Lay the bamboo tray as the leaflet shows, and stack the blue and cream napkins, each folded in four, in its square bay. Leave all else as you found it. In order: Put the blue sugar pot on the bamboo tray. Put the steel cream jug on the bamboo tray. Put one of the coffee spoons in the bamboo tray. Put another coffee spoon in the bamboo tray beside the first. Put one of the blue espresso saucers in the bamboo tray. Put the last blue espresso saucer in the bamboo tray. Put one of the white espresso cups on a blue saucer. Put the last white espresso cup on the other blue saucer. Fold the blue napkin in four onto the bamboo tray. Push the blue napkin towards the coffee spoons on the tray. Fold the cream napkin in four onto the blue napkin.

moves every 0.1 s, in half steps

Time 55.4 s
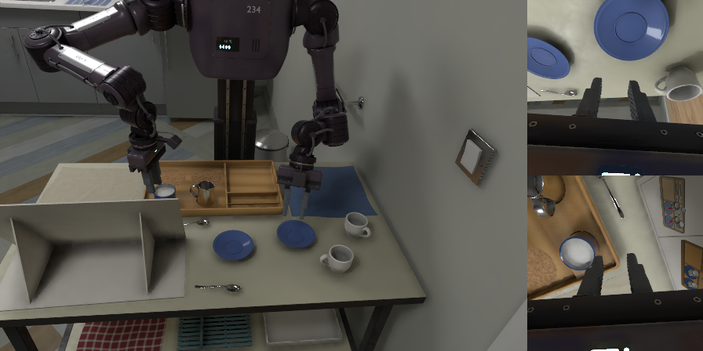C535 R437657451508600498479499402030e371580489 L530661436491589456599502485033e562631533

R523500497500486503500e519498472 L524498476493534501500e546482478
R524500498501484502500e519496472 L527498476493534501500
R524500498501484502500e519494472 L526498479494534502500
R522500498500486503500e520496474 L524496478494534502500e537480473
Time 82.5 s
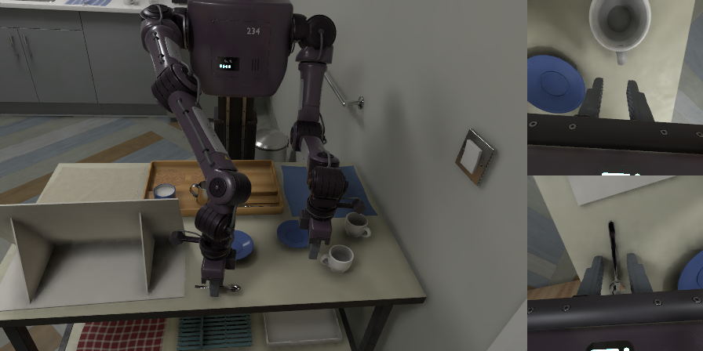C535 R484686395499600501503499600030e455587459 L543672416500600501496501400030e542639504

R495498507
hold
R498496507499500498494
hold
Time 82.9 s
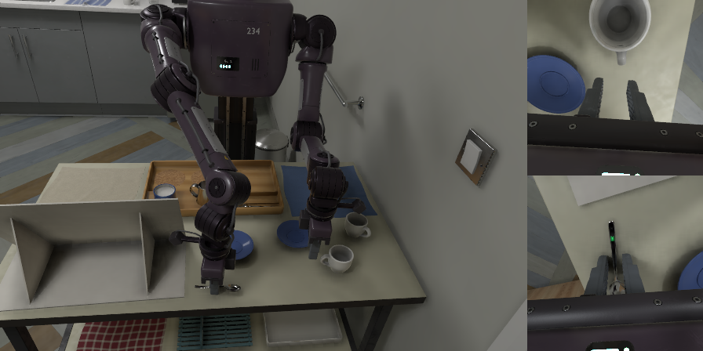C535 R484686395500600501503499600018e454587459 L543672416500600501496501400030e542639504

R495498507500500500494
hold
R498498507500500500496
hold
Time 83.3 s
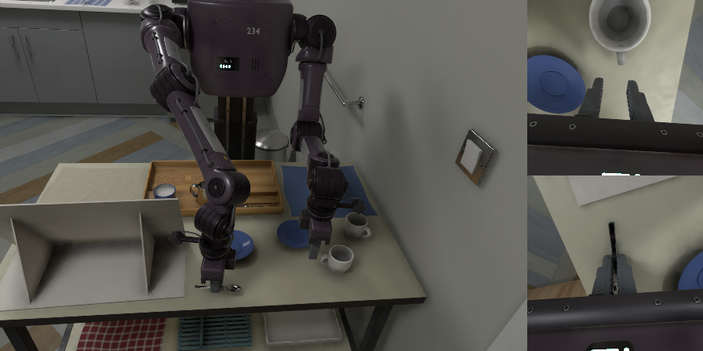C535 R484686395499600501503499600006e454587459 L543672416500600501496501400030e542639504

R495496507500500500497
hold
hold
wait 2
R498494507500500500504
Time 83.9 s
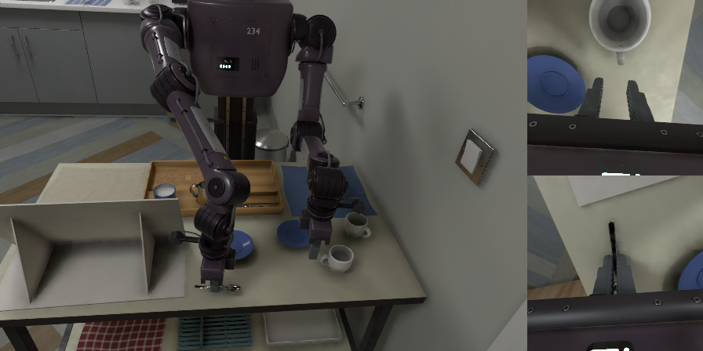C535 R484686395499600501503499600004e454587459 L543672416500600501496501400030e542639504

R498488507
R498478510
R498470510
R498460510
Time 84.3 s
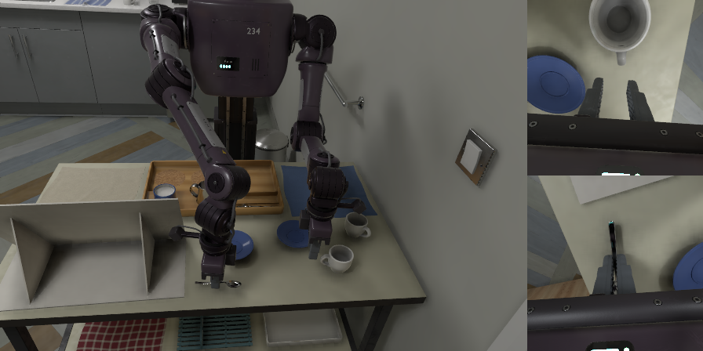C535 R484682395499600501503499600005e451583458 L543672416500600501496501400030e542639504

R497454515500502500500
R501452520500504500500
R504456527500508500500
R511468540500516500500
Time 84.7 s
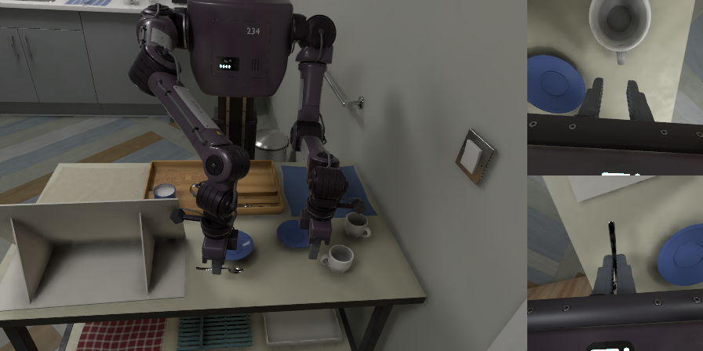C535 R485672398499600501506500600005e443574455 L543672416500600501496501400030e542639504

R519480552500524500500
R522488562500528500500
R524490568500530500500
R527492571500532500500
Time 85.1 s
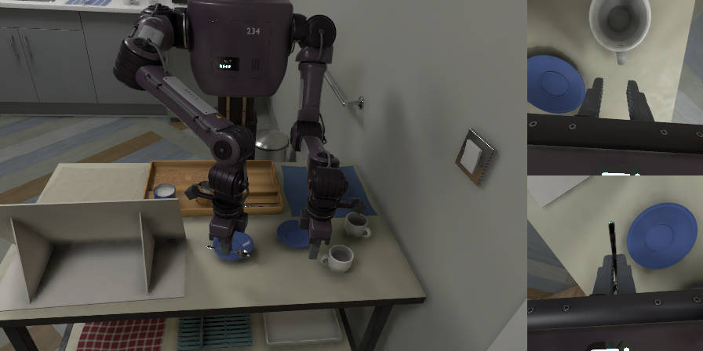C535 R489669409499600500524500597005e436572454 L543672416500600501496501400030e542639504

R528492573502534499500e489500499
R526492564502534499500e500492500 Le499498493
R520494553501534502500e503496497
R514496543500536500500e503498500
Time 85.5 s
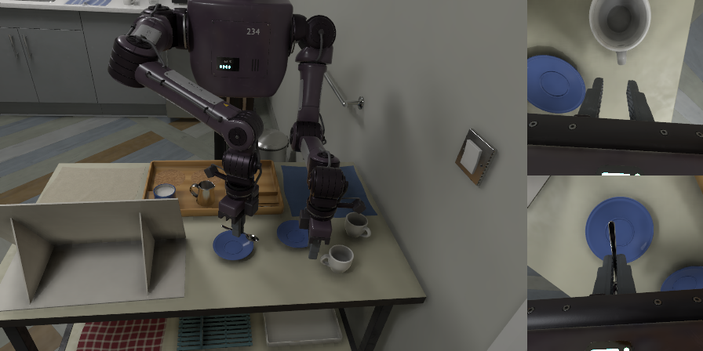C535 R496668425499600501551500586005e434571454 L543672416500600501496501400030e542639504

R508498532500536500500e502494499
R504498527500534500500e503498500
R504500530500534500500e499506498
R504500530500536500500e500502500
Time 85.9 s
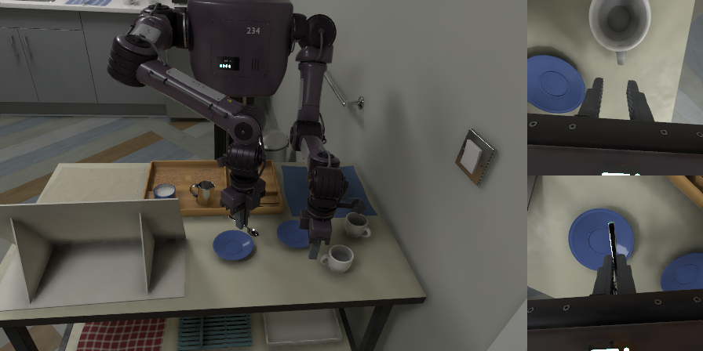C535 R497668431500600501572500569005e433570454 L543672416500600501496501400030e542638504

R504500527500534500500e502494499
R504500527500534500500e503500500
R504498527500534500500e500508500
R504500530500534500500e503502500
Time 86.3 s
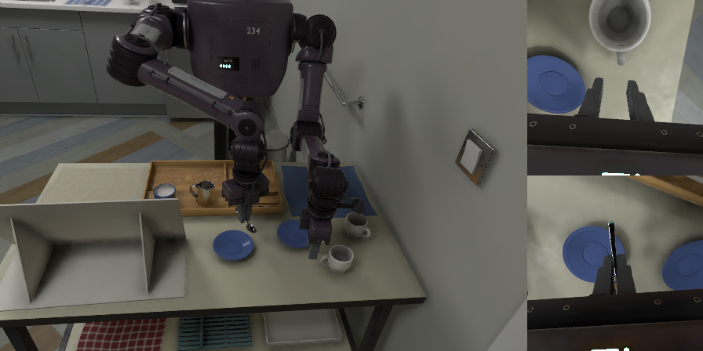C535 R498668437500600501588500547005e433570454 L543672416500600501496501400030e542639504

R504498527500536500500e506494501
R504498527500536500500e506496501
R504498527500534500500e499508498
R504498527500534500500e499512498
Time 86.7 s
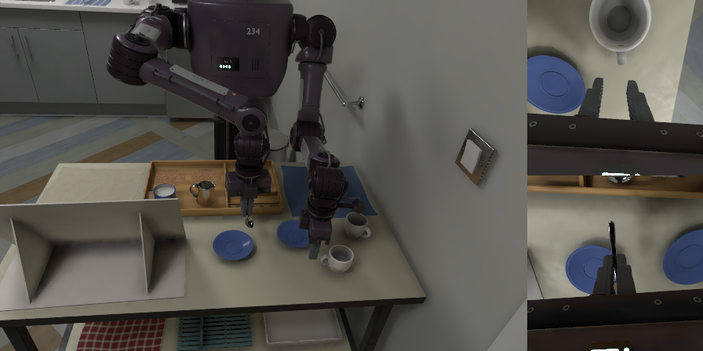C535 R500668443500600501598500521005e433570454 L543672416500600501496501400030e542639504

R504500527500534500500e506502501
R507498528500534500500e511494501
R507496528500536500500e508498501
R504498527500536500500e506502501
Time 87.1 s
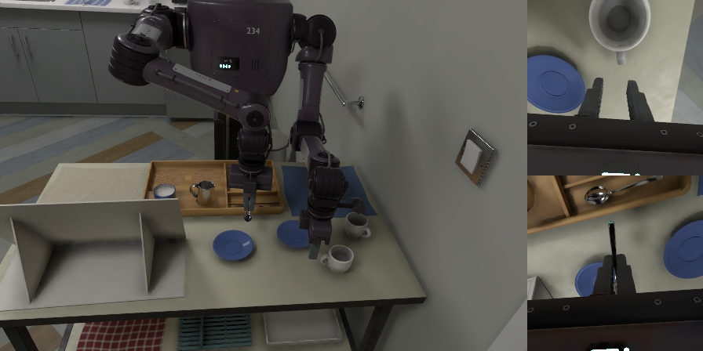C535 R501668449500600501600500494005e434570454 L543672416500600501496501400030e542639504

R503498526500534500500e506500501
R503498526500534500500e508494501
R503500526500534500500e508496501
R504500527500534500500
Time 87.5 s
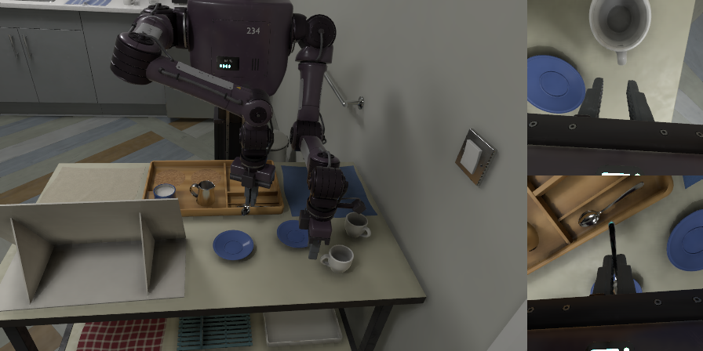C535 R502668454500600501595500468005e435569454 L543672416500600501496501400030e542638504

R504502527500534500500e508504501
R503502529500534500500e511492501
R501500530500536500500
R500502531500536500500
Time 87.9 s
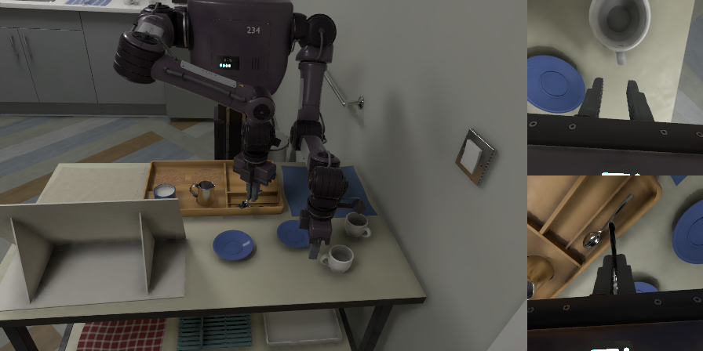C535 R503668461500600500582500443005e437569454 L543672416500600501496501400030e542638504

R498502530500534500500
R500502528500534500500
R503504529500534500500
R501502527500534500500
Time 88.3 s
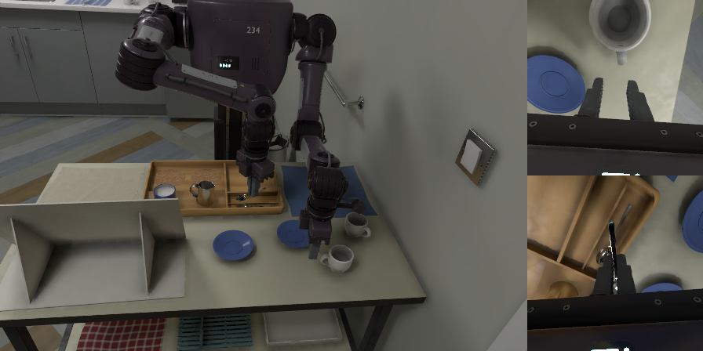C535 R504669467501600500564500423005e437573454 L543672416500600501496501400030e542638504

R501502527500534500500e510498500
R501502527500532500500e517484502 Le499500493
R501500527500532500500e510494500
R500500526500530500500
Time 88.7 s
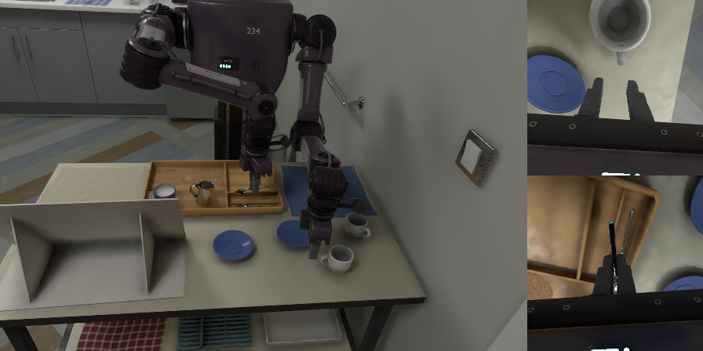C535 R504670472500600500545500411005e439572454 L543672416500600501496501400030e542639504

R502502524500528500500
R500502523500526500500e513498500
R499502521500526500500e514484501 Le502496496
R499504518500522500500e508494501
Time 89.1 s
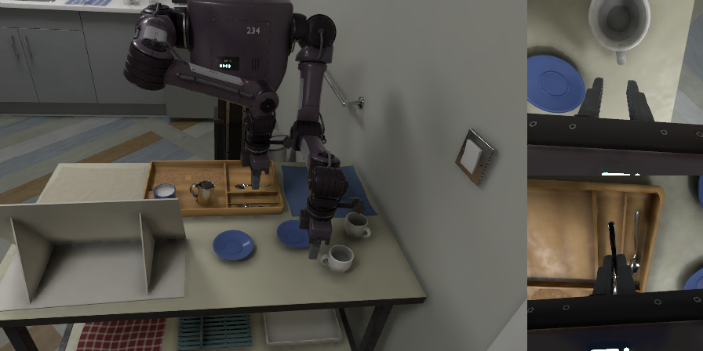C535 R505670477500600500525500403005e442571455 L543672416500600501496501400030e542638504

R500508516500518500500e506508501
R499516511500512500500
R499524506500506500500
R498526504
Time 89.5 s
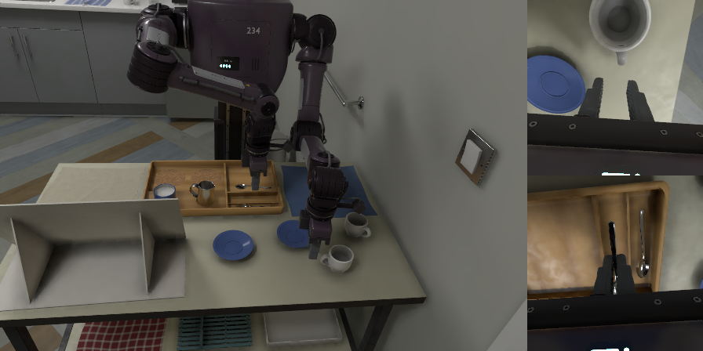C535 R505674479500600500512500401005e443574455 L543672416500600501496501400030e542638504

R500524503
R500516503
R500508503
R498504501
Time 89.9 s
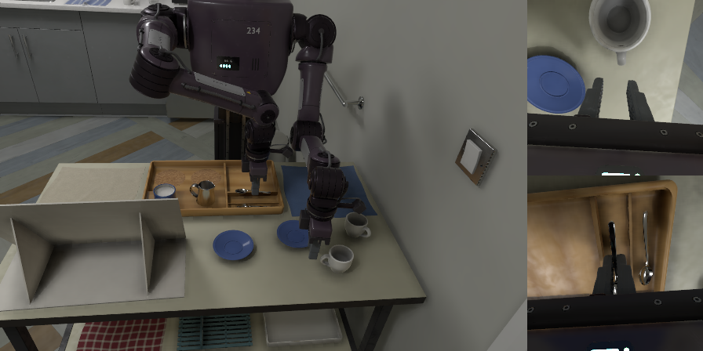C535 R505678480500600500512500401005e444577455 L543672416500600501496501400030e542638504

hold
hold
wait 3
R499498498
R500498497
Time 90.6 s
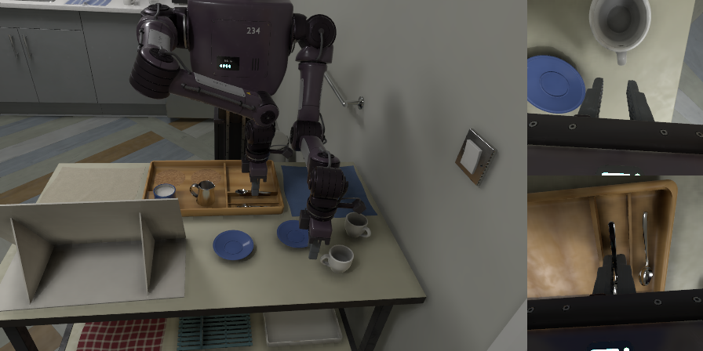C535 R505679479500600500512500401005e444577455 L543672416500600501496501400030e542638504

R500500497
hold
hold
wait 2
R498504504
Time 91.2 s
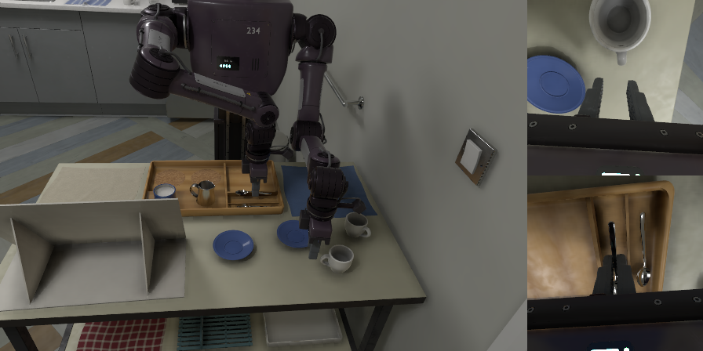C535 R505679479500600500512500401005e444577455 L543672416500600501496501400030e542638504

R498508504
R500508503
R500508503
R498510504
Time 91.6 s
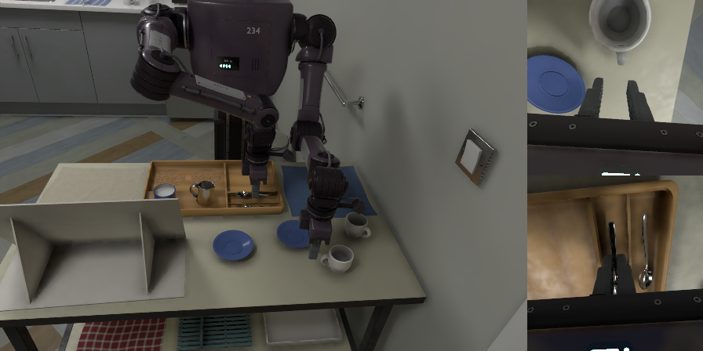C535 R505681479500600500512500401005e444578455 L543672416500600501496501400030e542638504

R500510503
R498508501
R498508501
R498508501
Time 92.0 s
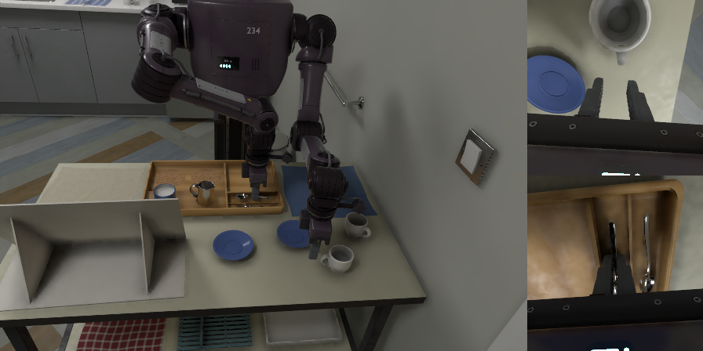C535 R505683479500600500512500401005e445580456 L543672416500600501496501400030e542638504

R498506501
R498504501
R498502501
R498502501
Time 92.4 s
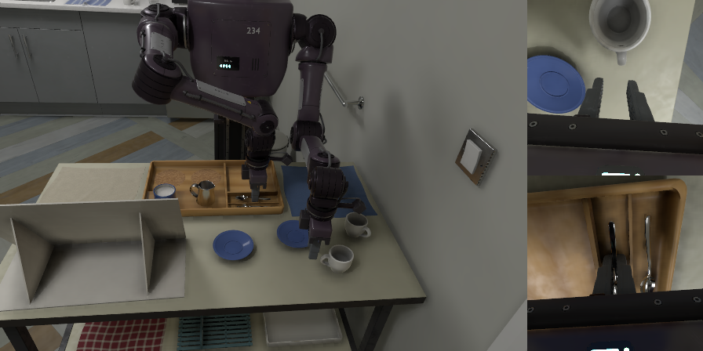C535 R505684479500600500512500401005e445581456 L543672416500600501496501400030e542638504

R498504501
R498498501
hold
hold
hold
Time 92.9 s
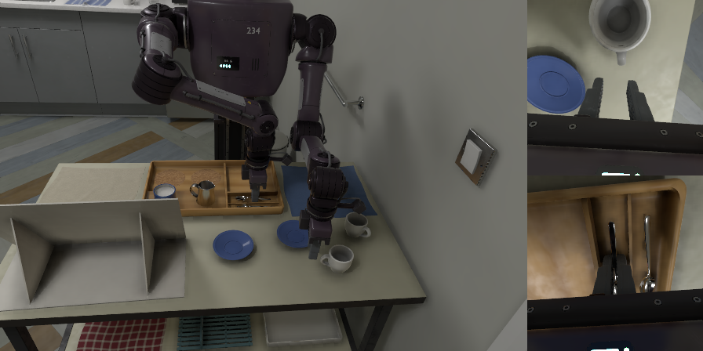C535 R505685479500600500512500401005e445581456 L543672416500600501496501400030e542638504

hold
hold
R500500503500500500515
R498500501500500500507
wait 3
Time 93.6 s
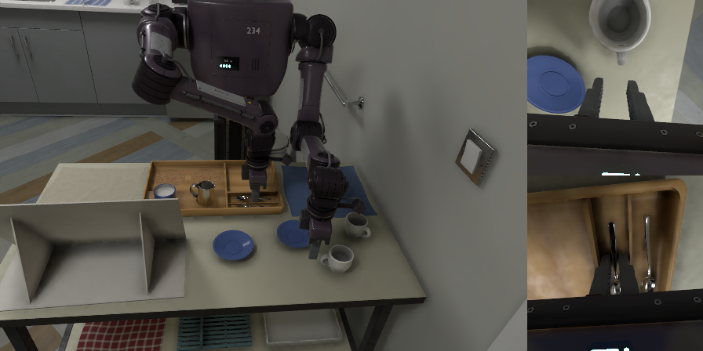C535 R505685479500600500512500401012e445581456 L543672416500600501496501400030e542638504

hold
hold
hold
R500496503 L498496501
R500488503e500490500 L498488501e501488494
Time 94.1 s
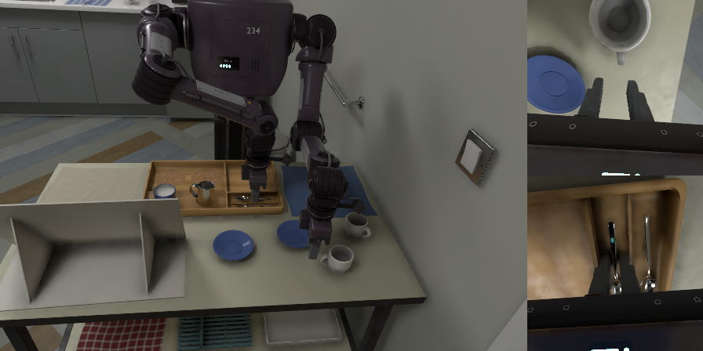C535 R505684479500600500512500401012e445581456 L543672416500600501496501400030e542638504

R498476501e500476500 L500474503e500474497
R497462503e500464500 L498462504e499462496
R497452503e497458500 L497452503e501456494
R498450501e497456500 L498448501e501454492
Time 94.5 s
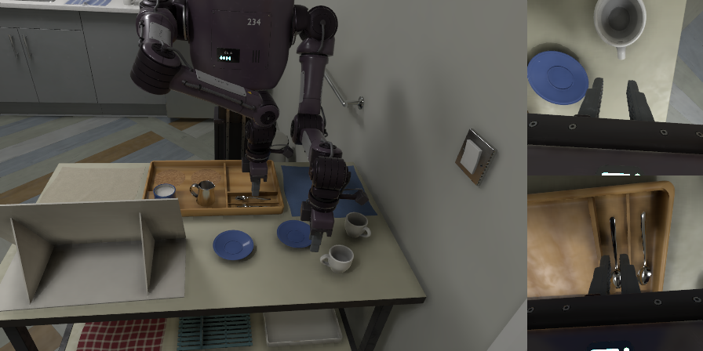C535 R505676479500600500512500401012e445573456 L543664416500600501496501400030e542631504

R498452501e499456498 L498452501e499456493
R500458503e500460500 L498458501e501458494
R500460503e500462500 L498460501e502458496
R497462503e500462500 L500460503e502458496
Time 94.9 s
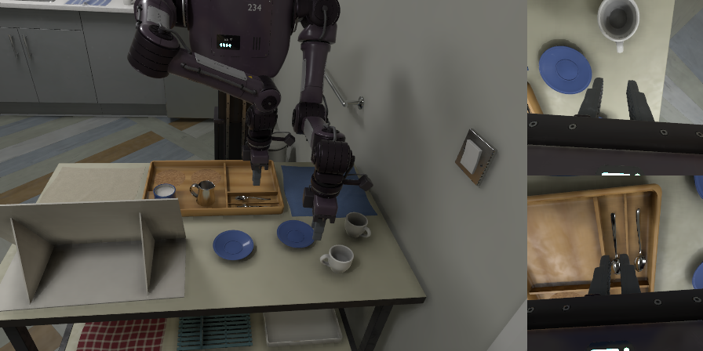C535 R506668479500600500512500401012e445564456 L543655416500600501496501400030e542622503

R497460503e500462500 L500458503e499458496
R498460501e500462500 L498460501e501458494
R498460501e500462500 L497460503e501458494
R498462501e500462500 L497460503e502458496
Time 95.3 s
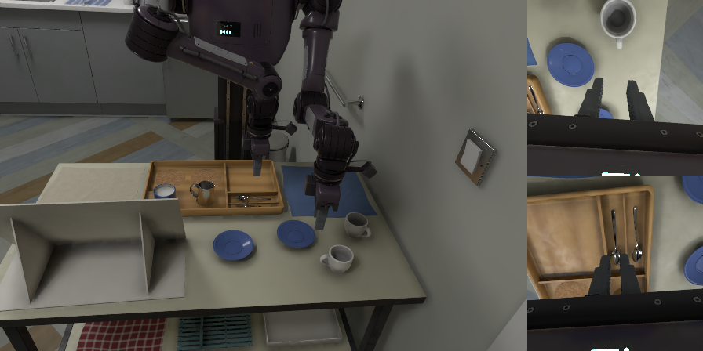C535 R505659479500600500512500401012e445555456 L543646416500600501496501400030e542613504

R500468503e501466502 L498468501e500458497
R500482503e501478502 L500482503e500468497
hold
hold
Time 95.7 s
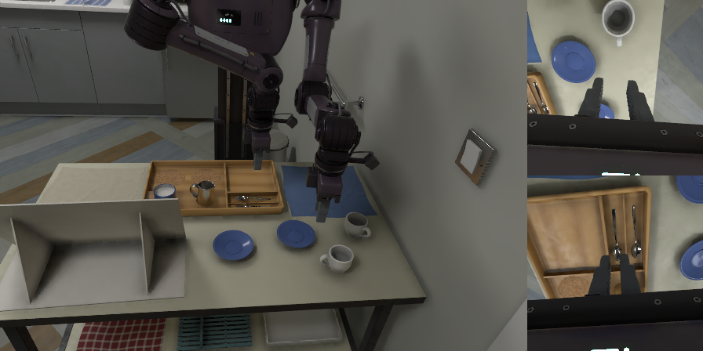C535 R506654479500600500512500401012e445550456 L543641416500600501496501400030e542607504

hold
hold
hold
B499497500
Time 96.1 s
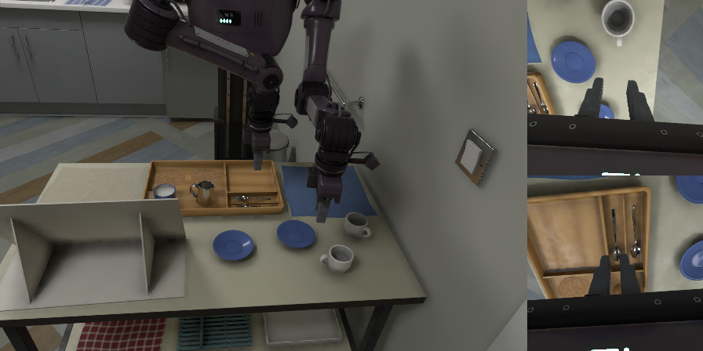C535 R506654479500600500512500401012e445550456 L543641416500600501496501400030e542608504

R497498503 B495486500
B489471500
B485460500
B484457500
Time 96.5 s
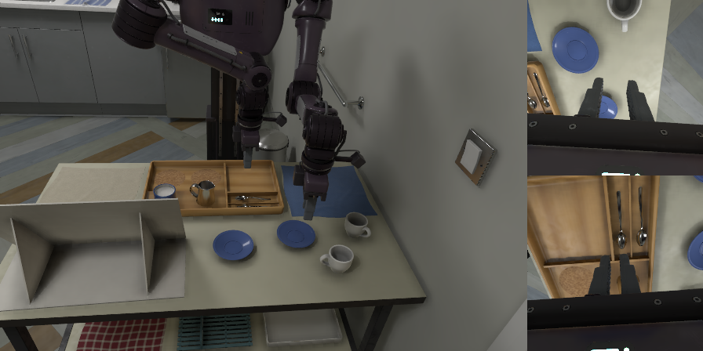C535 R495654482500600500512500401012e433550459 L532641419499600501496501400030e530608507

B487463500
B491475500
L517504496
hold
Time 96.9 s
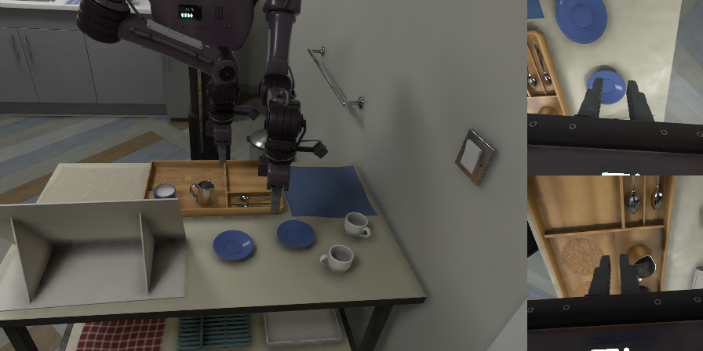C535 R480653486501600500512500401012e422550462 L517640422501600501496501400030e518607510

hold
hold
hold
hold
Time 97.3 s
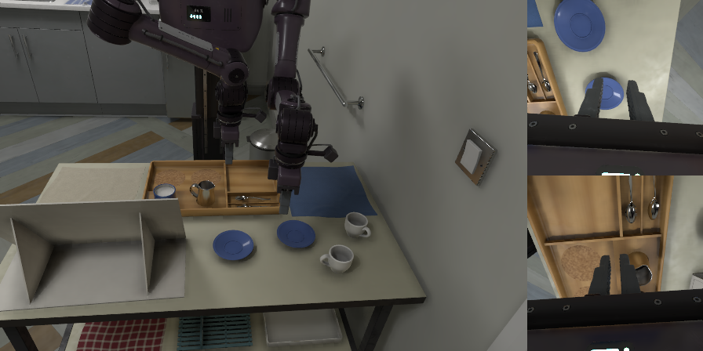C535 R484654485500600500512500401012e422550462 L521641422500600501496501400030e519608510

hold
hold
hold
hold
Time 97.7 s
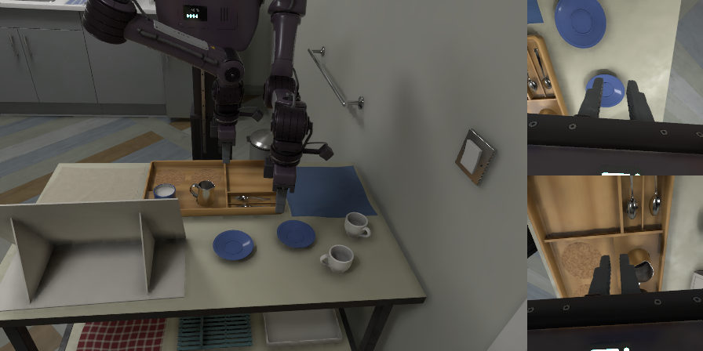C535 R482654485500600500512500401012e422550462 L520641422500600501496501400030e519608510

R490498500500502500500 L497502503500502500540
R474496500 L493504503500504500540
R455496498500506500500 L488510504500506500540
R439496495500510500500 L485514504500510500540
